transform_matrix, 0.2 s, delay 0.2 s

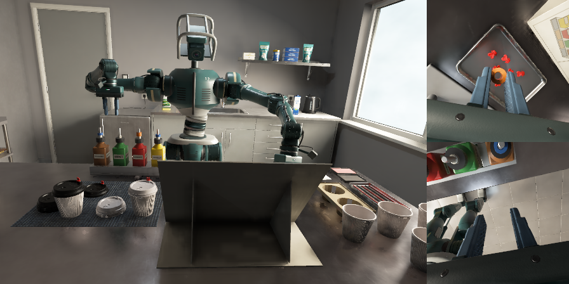R 279 -379 262, 0 0 -100, 1 -100 0, 36. L 656 346 73, 27 -8 -96, 54 -81 22, 20. Base. Camera 1458 18 467, -96 7 -27, 6 100 5
right matrix: 1.000 0.008 -0.003 0.279 0.008 -1.000 -0.001 -0.379 -0.003 0.001 -1.000 0.262; gripper: 0.036
left matrix: 0.797 0.540 0.272 0.656 0.579 -0.811 -0.085 0.346 0.174 0.225 -0.959 0.073; gripper: 0.020
base: 0.000 0.000 0.000

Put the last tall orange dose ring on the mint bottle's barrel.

right matrix: 1.000 0.008 -0.003 0.278 0.008 -1.000 -0.001 -0.379 -0.003 0.001 -1.000 0.262
left matrix: 0.831 0.475 0.289 0.617 0.513 -0.855 -0.071 0.285 0.213 0.207 -0.955 0.096; gripper: 0.001
